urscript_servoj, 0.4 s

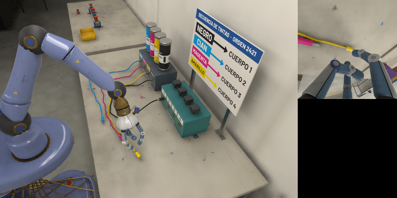R joints -26 27 -40 115 -10 33 72, 492 -152 924, 12 -41 -91, 25 -87 42, 33, tips 0 28 102, 20 11 147, -20 11 147. Torso joints 505. Camera 376 -669 1673, 25 69 -68, 94 -33 1
servoj([-0.4572, 0.4724, -0.7053, 2.0121, -0.1704, 0.5714, 1.2638])
rq_move(196)
set_thumb([0.000, 0.028, 0.102])
set_index([0.020, 0.011, 0.147])
set_middle([-0.020, 0.011, 0.147])
set_torso([0.505])

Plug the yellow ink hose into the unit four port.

servoj([-0.4224, 0.5615, -0.6669, 2.0316, -0.1346, 0.4723, 1.2711])
set_middle([-0.021, 0.011, 0.147])
